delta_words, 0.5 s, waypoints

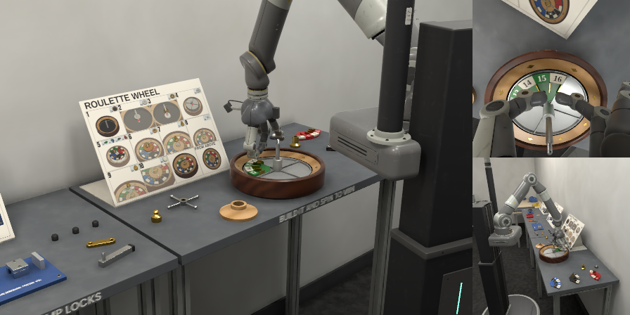R 65 624 1716, 2 100 5, 39 -5 92, 13, tips 0 -19 158, 30 125 157, 0 17 160, -30 125 157. Base. Camera 701, 0 35 94, 100 0 0

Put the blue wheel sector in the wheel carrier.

R right 81 up 72 away 35 cw 3 open 1t500499500i500501499m500500501r500500500 B500500500
